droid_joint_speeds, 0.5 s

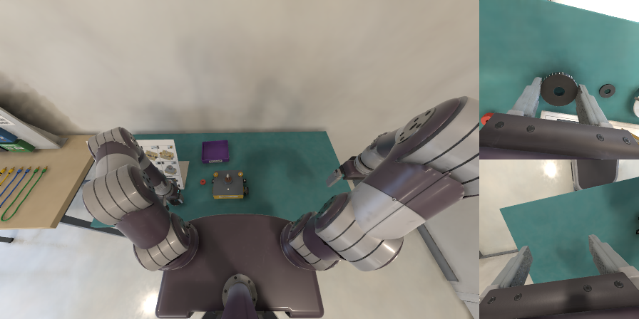R joints 45 -1 23 118 0 40 -45, 266 -391 306, 0 0 -100, 0 100 0, 94. L joints 33 30 58 92 -11 0 -20, 291 338 36, 0 0 -100, -3 100 0, 57. Torso joints 858. Base. Head 0 57. Camera 11 1 861, 54 0 -84, 0 -100 0

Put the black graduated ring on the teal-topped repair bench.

[0.00, 0.00, 0.00, 0.00, 0.00, 0.00, 0.00, 0.00, 0.00, 0.08, 0.15, -0.23, -0.02, 0.00, 0.02, 0.45, 0.000, 0.000, 0.000, 0.000, 0.00, 0.00]
